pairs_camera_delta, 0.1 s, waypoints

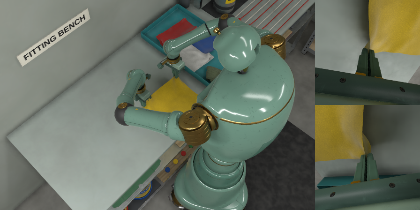R 101 -163 1825, 13 60 79, -72 -49 49, 2. L -74 -5 1738, 13 60 79, 70 51 -51, 2. Base. Camera 2330, 1 -49 -87

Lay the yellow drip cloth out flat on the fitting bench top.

R: position x=-37 y=-26 z=+37 rotation rx=+4.2 ry=-2.7 rz=+2.6 grip=+2 | L: position x=-43 y=-23 z=+36 rotation rx=+3.6 ry=-4.1 rz=+1.5 grip=+2 | base forward=+0 left=+0 turn_left=+0.0
